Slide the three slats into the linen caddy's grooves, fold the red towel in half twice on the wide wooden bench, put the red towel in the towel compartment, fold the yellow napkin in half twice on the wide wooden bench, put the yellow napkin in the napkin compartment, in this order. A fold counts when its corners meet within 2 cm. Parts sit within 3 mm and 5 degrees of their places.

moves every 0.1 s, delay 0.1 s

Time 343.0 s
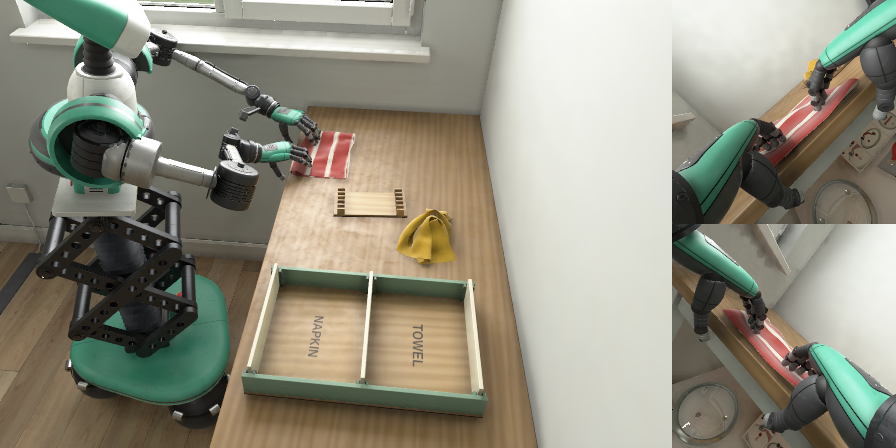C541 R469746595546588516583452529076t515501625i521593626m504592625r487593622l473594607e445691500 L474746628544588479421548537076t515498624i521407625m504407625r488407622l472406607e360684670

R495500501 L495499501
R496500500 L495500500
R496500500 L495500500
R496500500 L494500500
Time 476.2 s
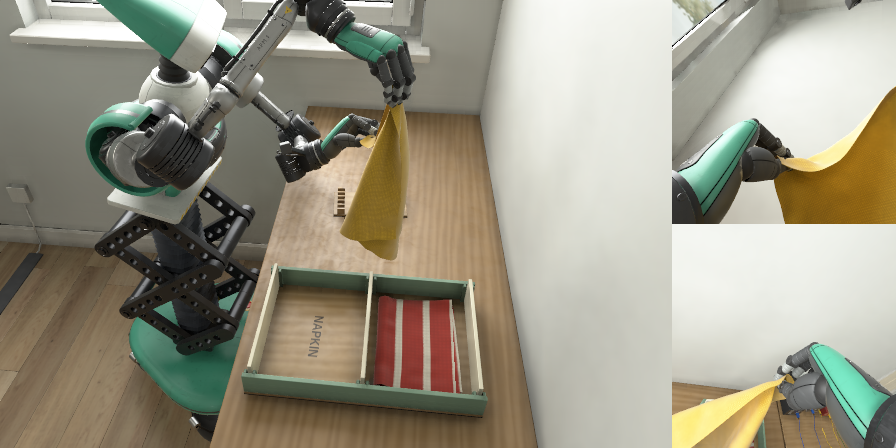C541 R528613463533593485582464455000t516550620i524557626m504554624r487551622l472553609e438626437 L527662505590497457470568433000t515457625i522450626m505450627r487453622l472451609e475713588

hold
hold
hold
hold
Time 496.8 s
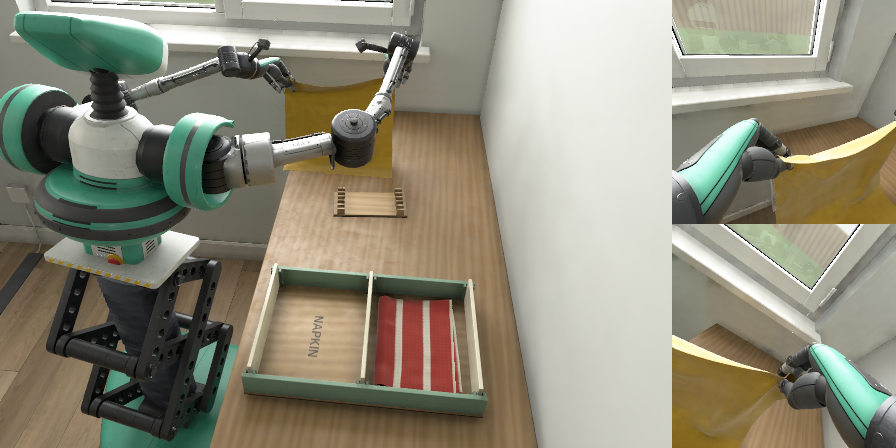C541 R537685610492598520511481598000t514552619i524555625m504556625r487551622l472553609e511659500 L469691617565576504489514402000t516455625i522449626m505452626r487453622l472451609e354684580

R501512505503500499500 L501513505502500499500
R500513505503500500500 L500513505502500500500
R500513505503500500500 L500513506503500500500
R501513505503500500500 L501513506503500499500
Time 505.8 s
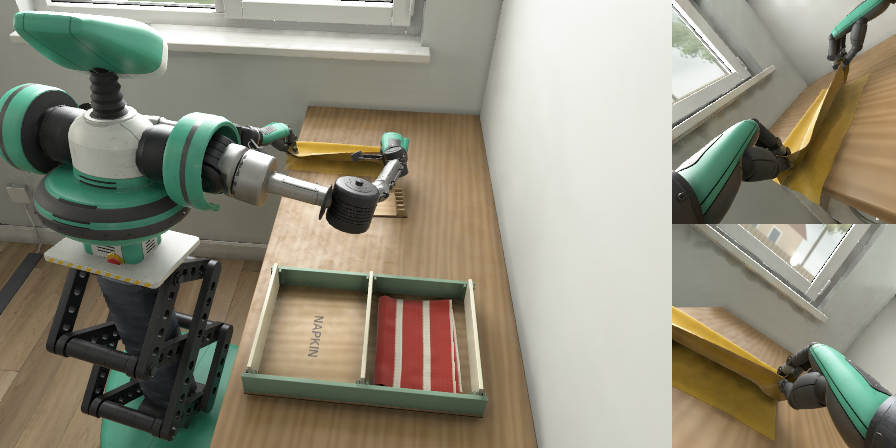C541 R538731590498585553509448585000t514552620i524555625m504556625r487551622l472553609e511679469 L468736603539587531433550445000t515455625i522449626m505451627r487454622l472451609e348693578

R500504499 L499502499
R499506499e497510499 L499502500
R499507499 L499502500
R500507498 L500502500
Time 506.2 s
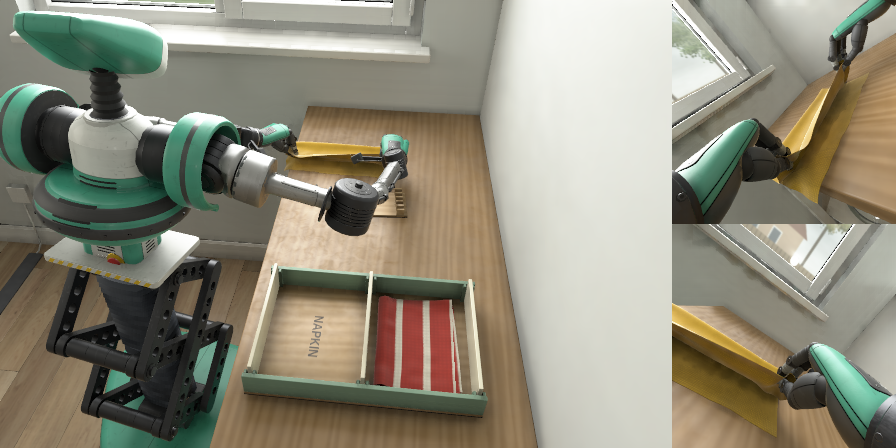C541 R537733589498585553509448585000t514552620i524555625m504556625r487551622l472553609e510682469 L468737603539587531433550445000t515455625i522449626m505451627r487454622l472451609e348694577

R500506497 L500503499
R500506497
R500506497e497510498 L499502500
R500506497 L499503500
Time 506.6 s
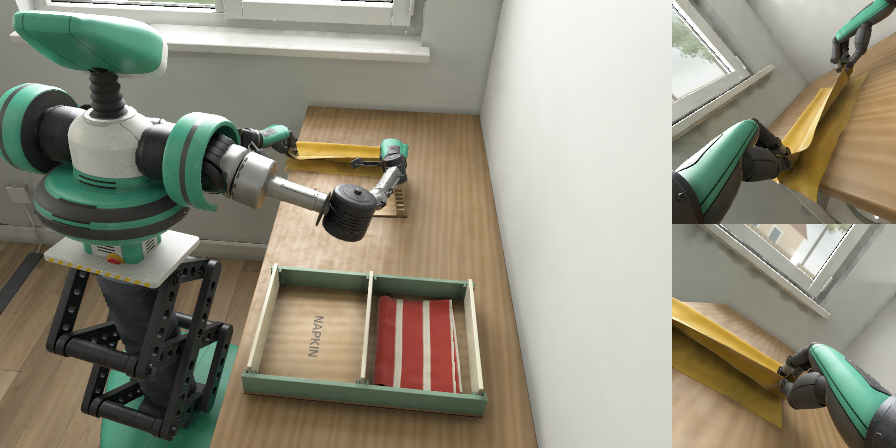C541 R538736588498585553509448585000t514552620i524555625m504556625r487551622l472553609e509684468 L468738603539587531433550445000t515455625i522449626m505451627r487454622l472451609e348694577

R499507496 L499503499
R500505496 L499503499
R500504497 L499504499
R500503499
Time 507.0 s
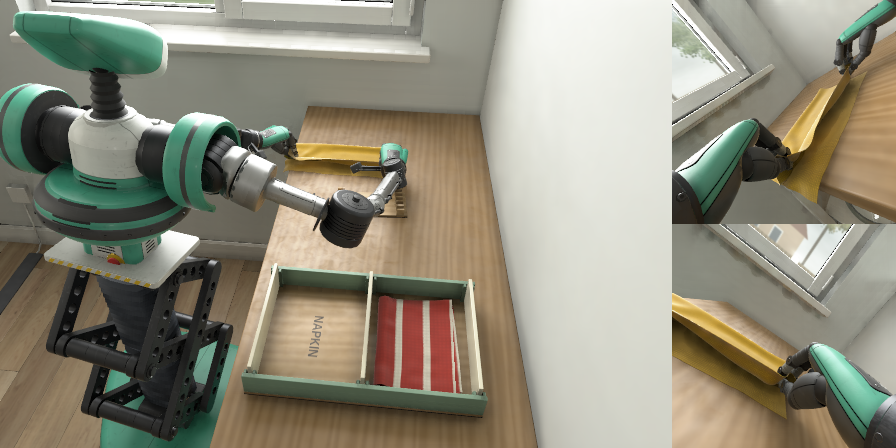C541 R537738587498585553509448585000t514552620i524555625m504556625r487551622l472553609e508687467 L468738603539586531433550446000t515455625i522449626m505451627r487454622l472451609e348695577

hold
hold
hold
hold
R500498499500497497500t506525484 L499501500i496524488
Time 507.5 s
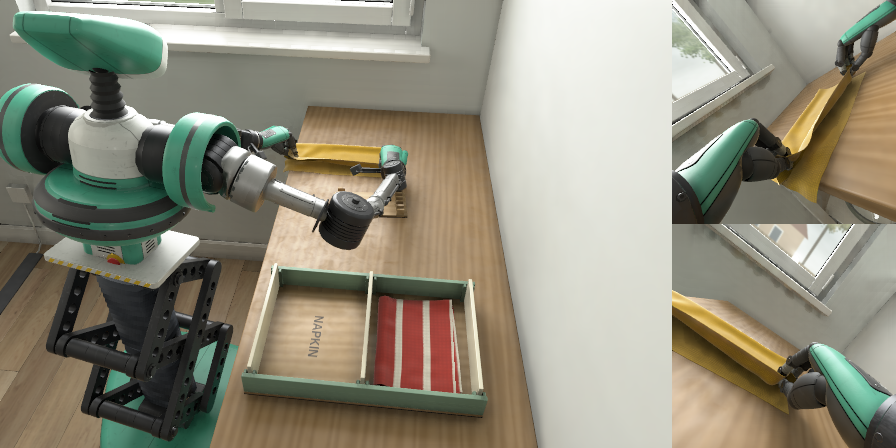C541 R537739587498585553508448585000t514552620i524555625m504556625r487551622l472553609e508687467 L468739603539586531433550446000t515455625i522449626m505451627r487454622l472451609e348695577

R499497499500496493500t504516491i496485493m500492496r500501500l500501500 L499500499t504468483i497520490m500511493r500499500l500499500
R499497499500497495500t502496501i497497498m500500499r500507500l499506500 L498499499t501490495i499503499m499500497r500493500l499495500
R500497499t501485504i498501500m500502500l500506500 L498498499t500500499i499502499m499500498r500496500l500497500
R500501500500500500500t502477505i498508500m500508500r500511500l500511500 L500500499t499504499i499500499m498498498r500495500l500495500
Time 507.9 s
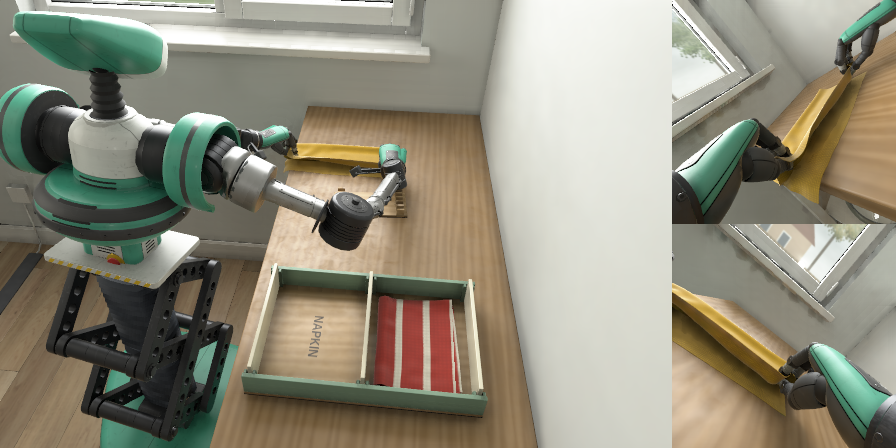C541 R537738586501585553502447585000t514548620i522558626m504557625r487556622l472557609e508687466 L468738603539587531433550446000t515457625i522447626m505449626r487449622l472448609e348695577

Rt502474504i498509500m500510500r500509500l500509500 Lt499505499i499497499m499496499r500496500l500496500
Rt500485502i499509500m500508500r500507500l500508500 Lt500504499i499498498l500496500
Rt500496500i500503500m500503500
Lt500501500i501500500
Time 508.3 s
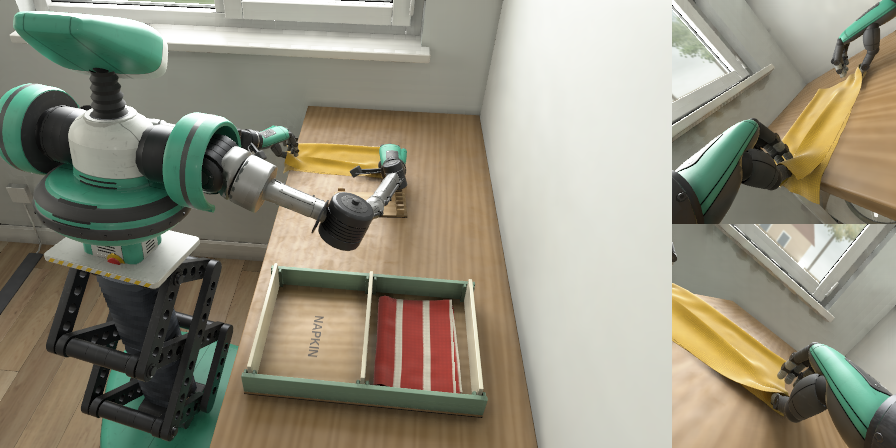C541 R537738586501585553502447585023t515528624i521566625m504566625r487565622l472567609e508687466 L468738603539587531433550446002t515462624i521445624m504445625r487445622l472443609e348695577

Lt500499501i501500501m500500501
hold
Rt500498500i500501500m500501500r500502500l500501500 Lt500502500i500497500m500497500r500497500l500496500
R500499499t499498501 L499499500
R500498498t499496501i500502500r500502500l500502500 L498498500t500502500i500498500m500498500l500498500
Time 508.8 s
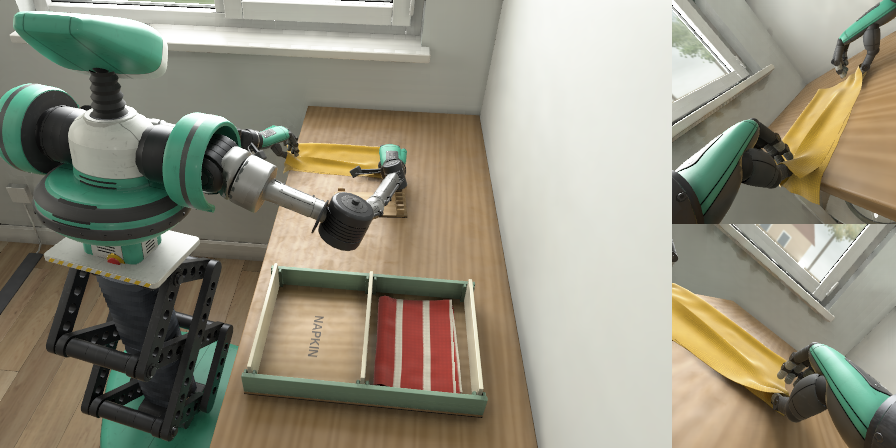C541 R537738586501585553502447585023t515528624i521566625m504566625r487566622l472568609e508687466 L468738603539587531433550446003t515462624i521444625m504444625r487444622l472441609e348695577

R500498498499500500500m500501500 L498497500t500502500i500499500m500499500r500498500l500499500
R500498497t500495500i500503500m500503500r500503500l500503500 L498497500t500504500i500497500m500497500r500496500l500497500
R500498496500500500500t500495500l500503500 L496498500t500504500i500496500m500496500r500496500l500496500
R499498495t500498500 L495498499t500502500i500497500m500498500r500498500l500498500
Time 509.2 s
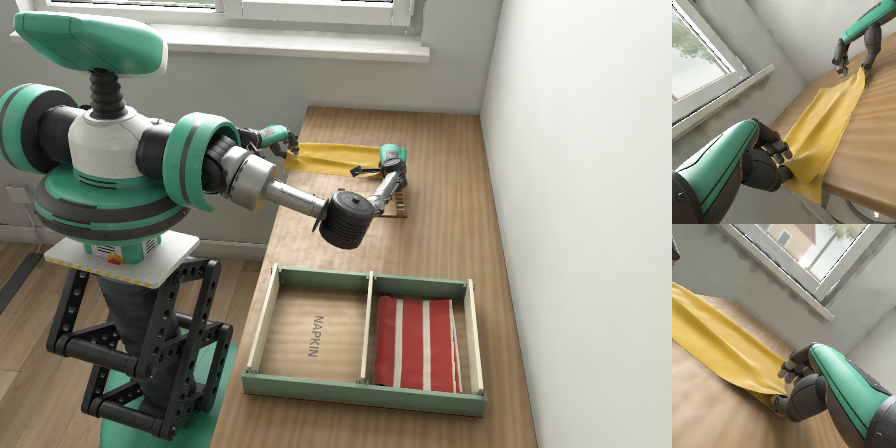C541 R537738585501585552502448585029t515524625i521568625m504568625r487569622l472570609e508686465 L467737603539587531433550446009t515466624i521441625m504441625r487440622l472438609e347694578

R499497495t500497500i500503500m500503500r500503500l500504500 L494498499t500505500i500494500m500495500r500495500l500495500
R500497496 L493498499t500503500i500497500m500497500r500497500l500497500
R500497496t500497500i500504500m500504500r500504500l500504500 L492499499t500507500i500493500m500493500r500493500l500493500
R500497495t500499500i500502500m500502500r500502500e498502495 L492499498t501503500i500498500m500498500r500498500l500498500
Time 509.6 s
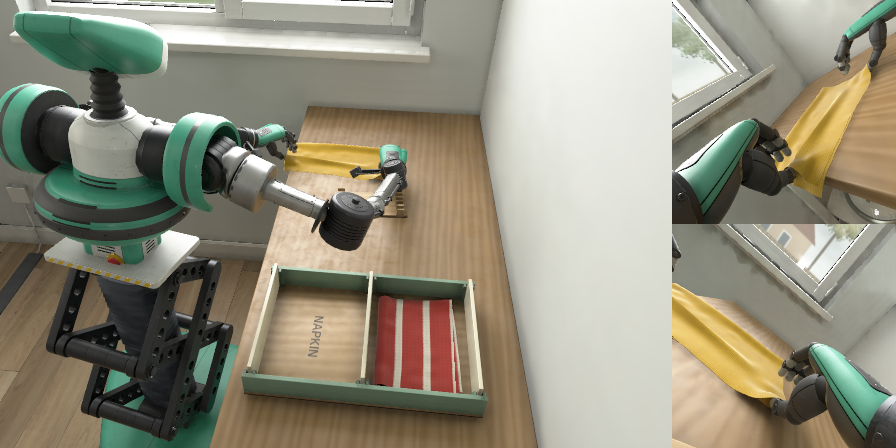C541 R537737583501585552502448585035t515521625i521571625m504572625r487572622l472574609e508684463 L464737602539587531433550446019t514470624i521436625m504436625r487436622l472434609e344694578

R500497495t501496500i500504500m500504500r500504500l500504500 L491499499t501507500i500494500m500493500r500493500l500493500
R500497496t501498500i500502500m500502500r500502500l501502500 L491498498t500502500i500498500m500498500r500498500l500498500
R500495497t500496500i500504500m500504500r500504500l501504500 L490497498t500507500i500493500m500493500r500493500l500493500
R500493497t500498500i500502500m500502500r500502500l500501500 L491496498t500502500i500498500m500498500r500498500l500498500
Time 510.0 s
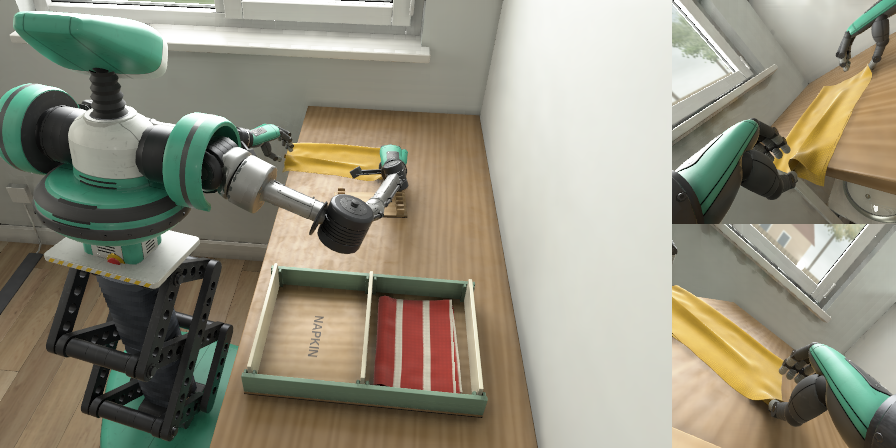C541 R537735581501585552502448585042t515518625i521575625m504576625r487576622l473578609e508684461 L460736601539587531433550446031t515476624i521430625m504430625r487429622l472428609e340694578

R500492497t500496500i500504500m500504500r500504500l500503500 L491495498t500507500i500494500m500494500r500494500l500494500
R500491498t500498500i500502500m500502500r500502500 L491494498t500502500i500498500m500498500r500498500l500498500
R499488499t500496500i500504500m500503500r500504500l500504500 L492489497t500507500i500494500m500494500r500494500l500494500e493493504
R499485500t500498500i500502500r500502500l500502500 L493484496t500502500i500498500m500498500r500498500l500498500
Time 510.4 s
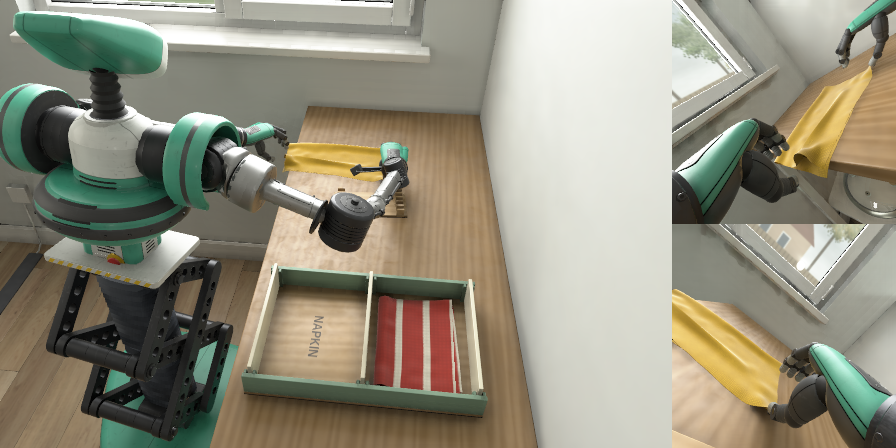C541 R537732580501585552503448585048t515515625i521579625m504579625r487579622l473581609e508681460 L456734600539587531433550445040t515481624i521426625m504426625r487425622l472423609e336693579

R500484501t500497500i500503500m500503500r500503500l500503500 L494482495t500507500i500494500m501494500r500494500l500494500
R500483501 L494483495t500502500i500498500m501498500r500498500l500498500
R500484501t500497500i500502500m500503500r501502500l500502500 L496483496t500505500i500495500m500495500r500495500l500495500
R500485501i500502500r501502500l500502500 L498484497t500502500i500498500m500498500r500498500l500498500
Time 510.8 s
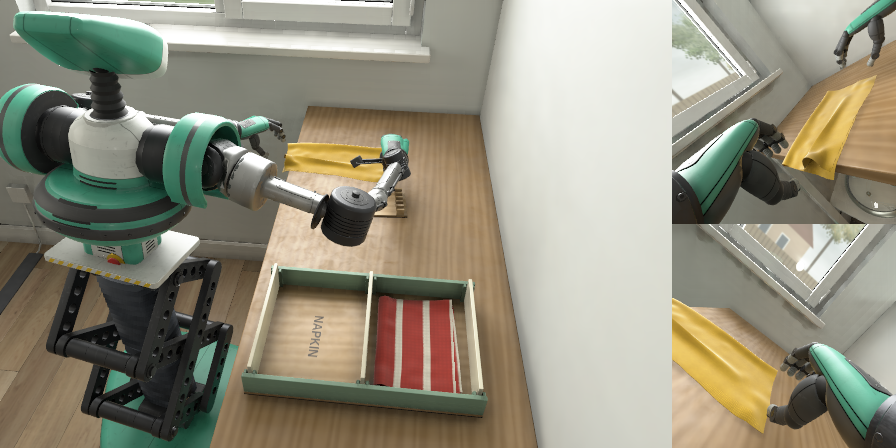C541 R537724581501585552503448585055t515512625i521582625m504582625r487582622l472585609e509676459 L454725598539587531433550446051t515486624i521420625m504420625r487420622l472418610e333690581

R500485501 L499486497t500504500i500496500m500496500r500496500l500497500e500491503
R499486502t500498500i500502500m500501500r500502500 L498486497t500502500i500498500m500498500r500498500
R499486502l500501500 L498486497t500503500i500497500m500497500r500497500l501498500
R500487502 L498487496
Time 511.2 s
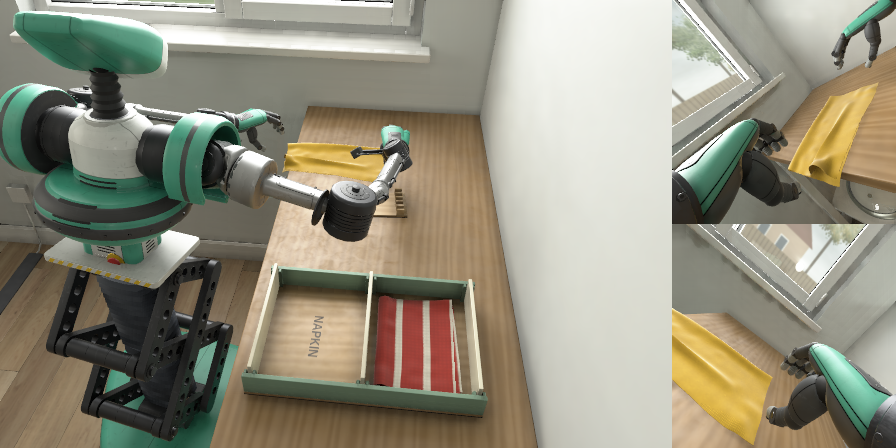C541 R537718582501585552502448585059t515510625i521584625m504584625r488585622l472587609e510673459 L453719597539587531433550446057t515489624i522417625m504417625r487416622l472414610e333687582

R500491501 L499492498m500499500
L500497499
hold
hold
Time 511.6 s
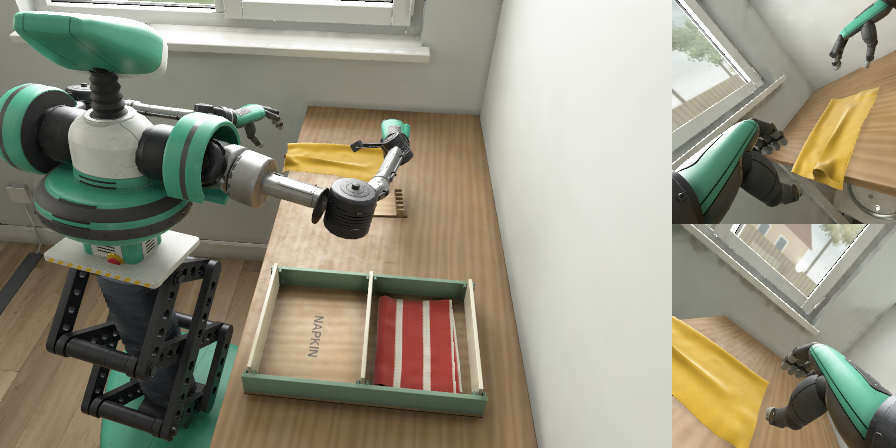C541 R537716582501585552502448585060t515509625i521584625m504584625r488585622l472587609e510673459 L453717596539587531433550446060t515491624i522416625m504416625r487415622l473413610e333686582

L500500500
hold
R500500501t500501500l500499500 L501500500i499501500r500501500
R500501502500501500500 L502500501
R500501506t500502500i500499500m500499500r500498500l500498500 L505501504t500497500r500502500l500502500
R499502511499502500500t501507500i500496500m500498500 L508502507t501492500i500504500m500502500
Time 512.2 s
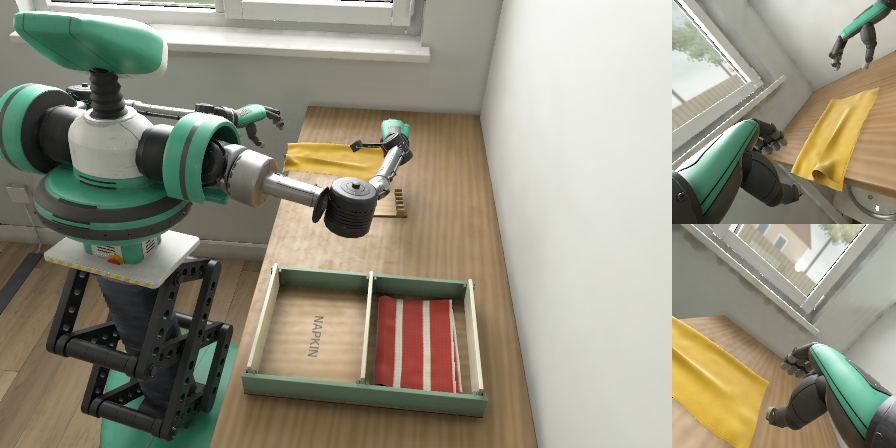C541 R537716583501585552503448585059t515510625i521584625m504584625r488585622l472586609e510672460 L454717597539587531433550446059t515490624i521416625m504416625r487416622l473414610e334686582

R500502514498503500500t500499500i500499500m501500500r500497500l500498500 L511503508t500499500i500501500m500501500r500503500l500503500
R501503515498503500500t500508499i500495500m500497500 L513503510t501491500i500506500m500503500
R502504516498504500500t500501500i500498500m500498500r500498500l500498500 L514504511501500499500t500499500i500502500l499500500e513499500
R502505517497504500500t500505500i500497500r500498500l500498500 L513504510t500497500m500501500r500503500l499502500
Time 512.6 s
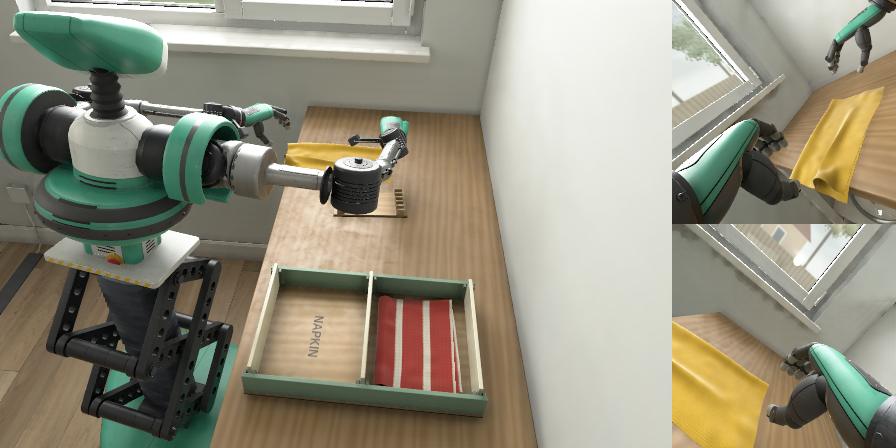C541 R538718590504587549508451587049t515516624i521580625m504581625r488581622l472583609e513661469 L460719602539586532433551446048t516483624i521421625m504418625r487419622l473417610e339686582

R500506518497504500500t501511498i500493499m500496499r500497500l500497500 L513504510t500488498i500507499m500505499r500505500l500504500
R500504519498504500500t500501500i500499500m500499500 L514503510t500499500i500503500m500505500l500503500
R500504518498504500500t500506499i500496500m500497500r500496500l500497500 L514504510t500499500i500504500m500505500r500504500l500503500
R500505517498503500500t499495501i500501501m500498501 L514504510t500503501i500499501m500501501l500503500
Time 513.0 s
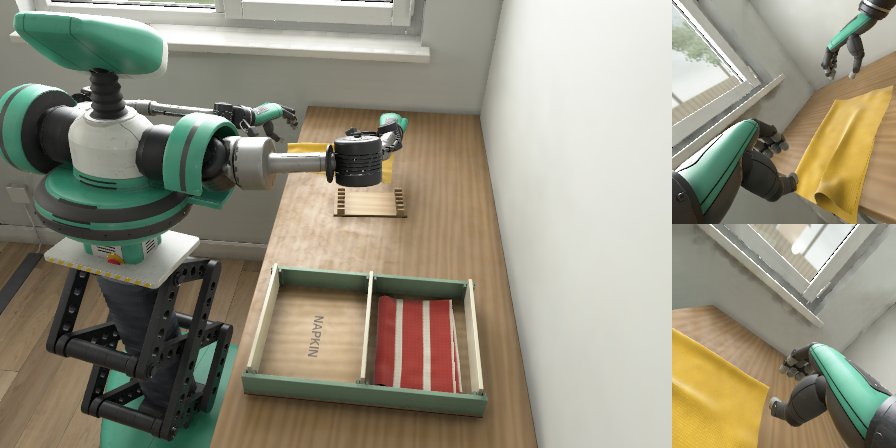C541 R538720597506589545513454588042t515520624i521577625m504579625r488579622l472580609e513656479 L466721606539586532433551446040t515479624i521425625m504423625r487423622l472420610e344686581

R500505517499503500500t500499500i500498500m500496500r500497500l500497500 L514505510501500499500t500492499i500504500m500501500r500504500l500505500
R500506516498504500500t500502500i500498500m500499500 L513506511t500499500i500502500m500502500r500503500l500500499
R500507516498505500500t500501500m500498500r500497500 L512508511500500499500t500498500i500504500m500505500r500504500l500504500
R501508515498505500500t500503500i500498500m500499500l500498500 L512509510500501499500m500505500l500503500
